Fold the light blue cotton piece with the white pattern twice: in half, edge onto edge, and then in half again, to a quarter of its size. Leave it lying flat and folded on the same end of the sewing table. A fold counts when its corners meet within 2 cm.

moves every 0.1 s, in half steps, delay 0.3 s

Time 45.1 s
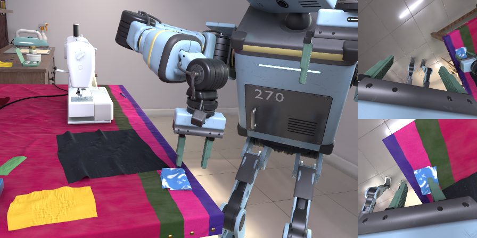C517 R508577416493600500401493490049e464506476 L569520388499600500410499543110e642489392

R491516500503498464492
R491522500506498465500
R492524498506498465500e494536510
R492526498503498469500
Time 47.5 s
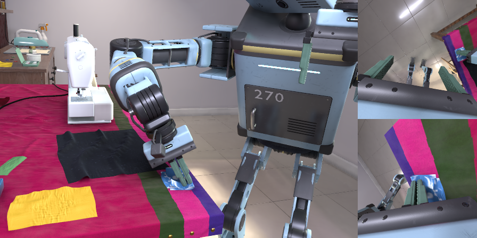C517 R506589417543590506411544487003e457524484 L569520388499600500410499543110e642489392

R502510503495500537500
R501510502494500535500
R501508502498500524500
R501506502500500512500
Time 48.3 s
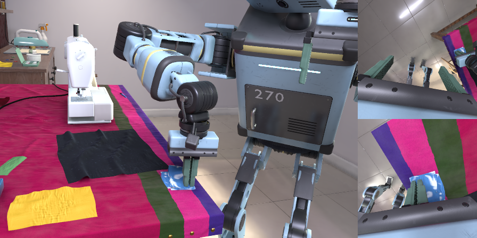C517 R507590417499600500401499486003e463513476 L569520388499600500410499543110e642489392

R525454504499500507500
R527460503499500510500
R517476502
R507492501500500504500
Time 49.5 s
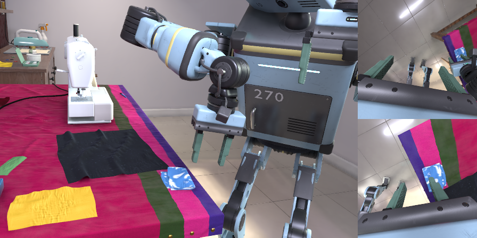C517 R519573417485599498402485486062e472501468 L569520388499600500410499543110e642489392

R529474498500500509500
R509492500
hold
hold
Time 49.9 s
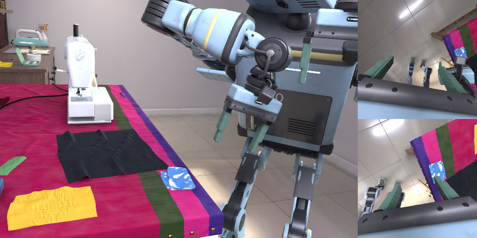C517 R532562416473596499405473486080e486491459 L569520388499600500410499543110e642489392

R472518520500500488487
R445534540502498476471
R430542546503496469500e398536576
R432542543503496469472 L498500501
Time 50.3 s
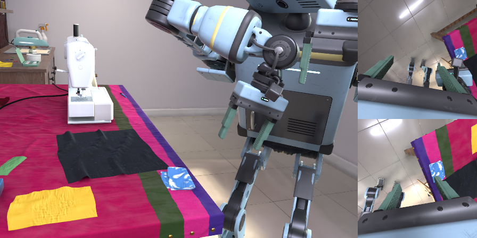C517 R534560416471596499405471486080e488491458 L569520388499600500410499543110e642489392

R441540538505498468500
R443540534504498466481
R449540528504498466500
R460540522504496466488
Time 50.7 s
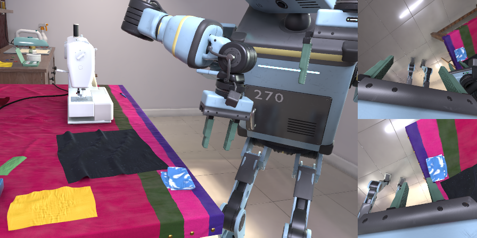C517 R520569424491600500402491483037e468498473 L569520388499600500410499543110e642489392

R468538513506498465500
R472538507506498467500
R477536499505500472500
R484530493503500477500e496526509
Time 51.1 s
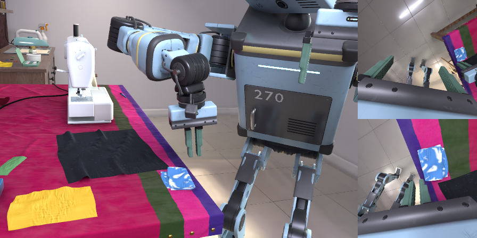C517 R509578431517598503403517481008e455510490 L569520388499600500410499543110e642489392

R492528493502500487500e500516500
R495528498502500495503e500512500
R497520499500500500503
R497512499500500500503
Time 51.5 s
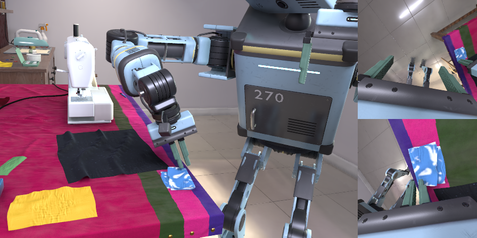C517 R504585431538592507410539482008e452519496 L569520388499600500410499543110e642489392

R497508499500500500495
R495508498501500502500
R495508498498500508500
R496506500495500516506
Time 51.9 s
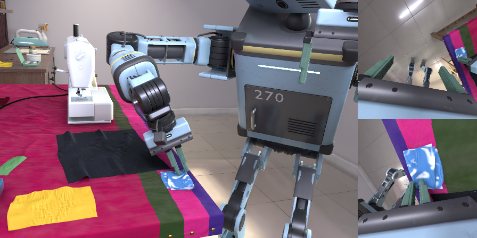C517 R503589431540591507411541482011e452520495 L569520388499600500410499543110e642489392

R496508500497500527500
R497508499496500534500
R496510500493500536500
R497510502491500533500
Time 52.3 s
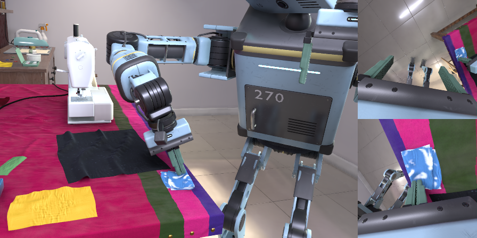C517 R503590430537593506409538481001e452520495 L569520388499600500410499543110e642489392

R499510503494502531500
R501510502495502528500
R500508500496500518500
R498508501
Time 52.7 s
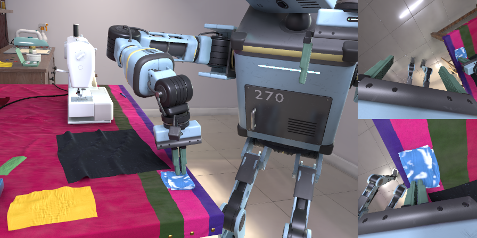C517 R502590430515599502403515480004e454515491 L569520388499600500410499543110e642489392

hold
hold
hold
R503466501500500504515e506474494
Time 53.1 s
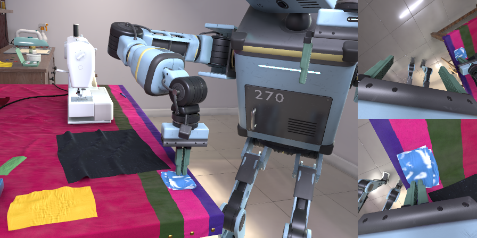C517 R502590430499600499402499480005e455513488 L569520388499600500410499543110e642489392

R511426496501502511537e511452487
R533414486500504516500e530442463
R552426478501504522531
R563440469501504522500
R571448463500504521516
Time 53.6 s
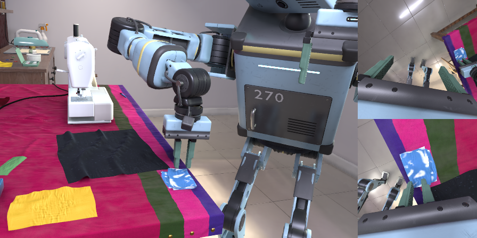C517 R503583430496600499402496481027e456508487 L569520388499600500410499543110e642489392

R577458461498502517500
R579464460499502514509e586470429
R573474466501502513500e581474441
R560480471499502510500e570480456
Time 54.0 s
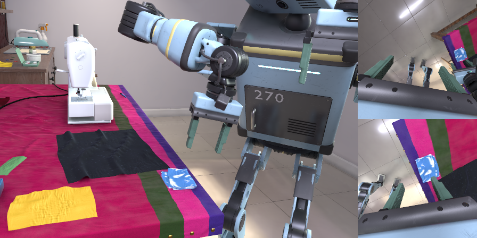C517 R517568424480598500403481484071e469498471 L569520388499600500410499543110e642489392

R532490484498502505500e537494477
R510496494e512498493
hold
hold
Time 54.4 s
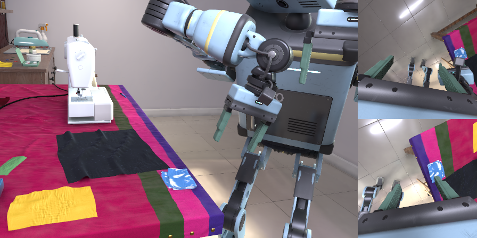C517 R533562416471596500405471485080e487492458 L569520388499600500410499543110e642489392

R469512518501498486488
R440526536505496472475
R426532544506496465500
R432532538504498466481
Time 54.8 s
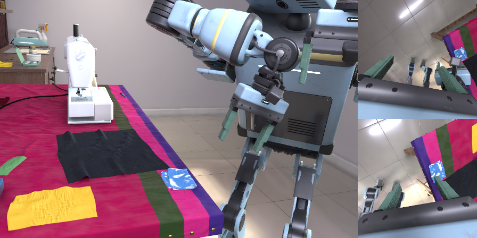C517 R534561416470595500406470486080e488492458 L569520388499600500410499543110e642489392

R441530533504498466500e419542584
R446530530505496468487e435538580
R448530527505496468500
R455530523505498468487
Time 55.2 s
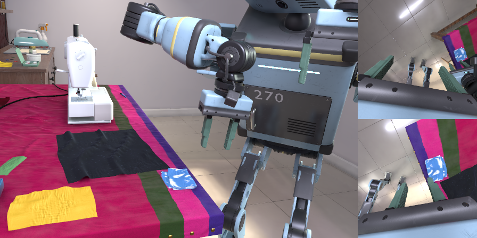C517 R520568423493600502402493483043e467501473 L569520388499600500410499543110e642489392

R464528518504498466500
R469532515504498466492
R471534509505498468500
R473536506506498467500
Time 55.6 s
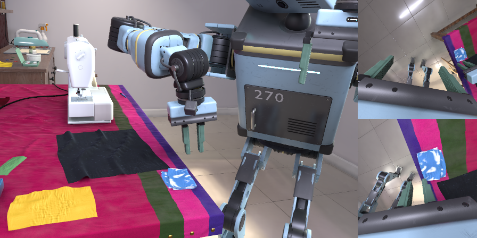C517 R509574429518598505404518481017e455510489 L569520388499600500410499543110e642489392

R479534500507500471500
R485532494505500476500
R493528495
R498524497501500497503
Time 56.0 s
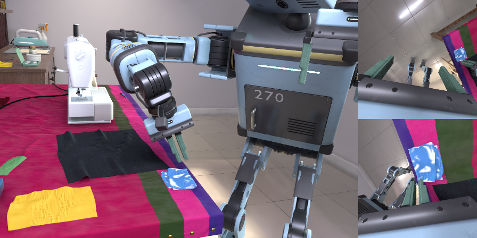C517 R503581432539592509411540480008e451520498 L569520388499600500410499543110e642489392

R502516499500500500503
R500510500500500500503e502498495
R497506499500496500497
R496506497500492500500
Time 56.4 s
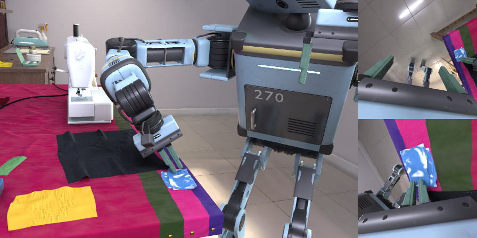C517 R500588431552585512417553482009e451525497 L569520388499600500410499543110e642489392

R493506495501490502500
R493504495501488502500
R492504493500488500500
R493504495500490500500
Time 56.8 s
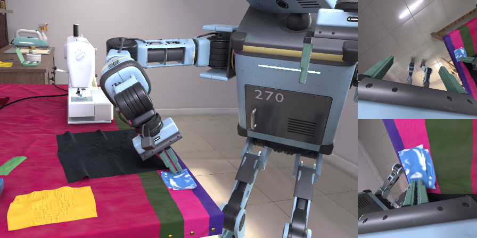C517 R500589431552584513418554479004e452525496 L569520388499600500410499543110e642489392

R495504496
hold
hold
hold
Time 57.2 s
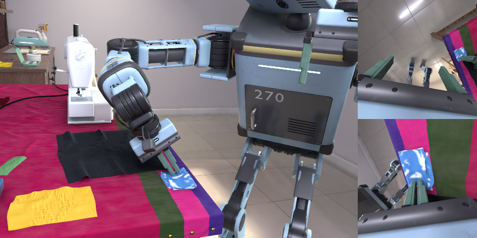C517 R498589430551584518420554472004e453525493 L569520388499600500410499543110e642489392

hold
R495504498499500503500
R492504498497500504500
R492504498497500504500
R495504498498500508508
R498504501495500519500
R501508502490500531509
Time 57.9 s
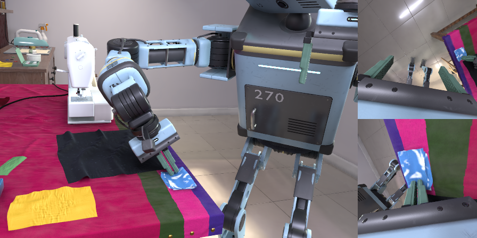C517 R498589429550585518420553472004e453525493 L569520388499600500410499543110e642489392

R505508504489500534500
R505510504488500536508
R507510505488500536500e505472488
R506512503487502535500
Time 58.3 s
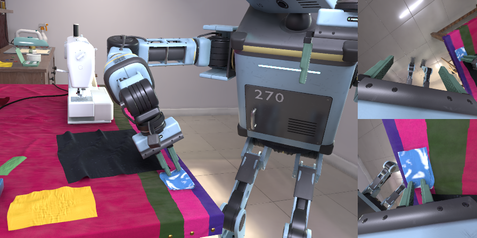C517 R498588429542590515416544470017e453522493 L569520388499600500410499543110e642489392

R505512504488500532500
R502510503491500525500
R501508502494500515500
hold
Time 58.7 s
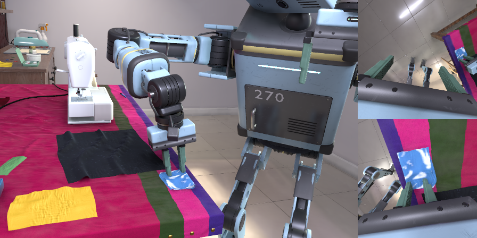C517 R499590430513599505407514467026e453517492 L569520388499600500410499543110e642489392

R501504502
hold
R501498502503500501505
R503468501501502502500
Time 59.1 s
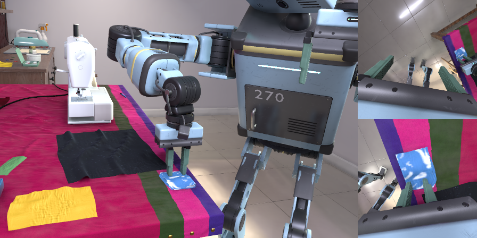C517 R499590430501600500406501467027e454516490 L569520388499600500410499543110e642489392

R510432497498504505517
R525420488499508514500e518450471
R543430478498514522513e538448442
R557446470498514522500e551454428
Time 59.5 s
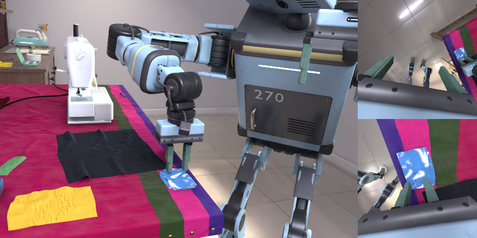C517 R500588430500600500406500467031e454514490 L569520388499600500410499543110e642489392

R564454467498512517508e559460426
R569460464499510514500e566464426
R572466460499508514508
R574472461499508514500
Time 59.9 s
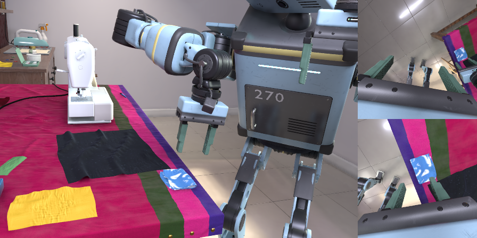C517 R508573426487599499404488475059e461504480 L569520388499600500410499543110e642489392

R573474462498508513505
R566478466499506510500
R552484471498504508500
R530492483
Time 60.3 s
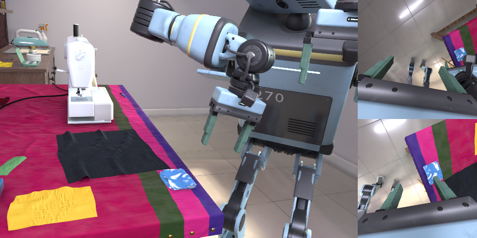C517 R524565417476597500404477482075e477497464 L569520388499600500410499543110e642489392

R509498495
hold
R500500500500500500500
hold
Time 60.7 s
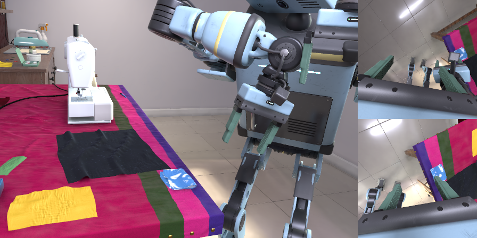C517 R536561412470596500405471486080e489496455 L569520388499600500410499543110e642489392

hold
hold
hold
hold
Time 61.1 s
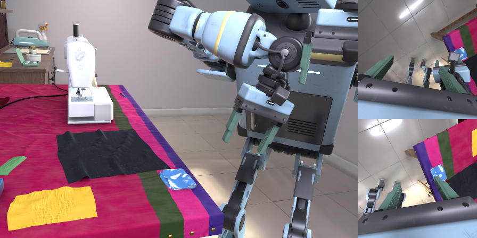C517 R536561412470596500405471486080e490496455 L569520388499600500410499543110e642489392

hold
hold
hold
hold
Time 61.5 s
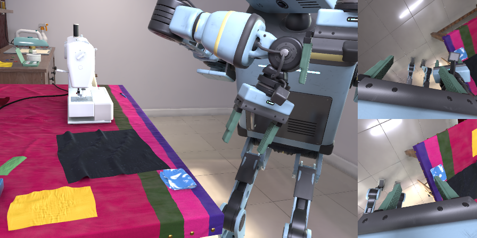C517 R536561412471596500405471486080e490496455 L569520388499600500410499543110e642489392

hold
hold
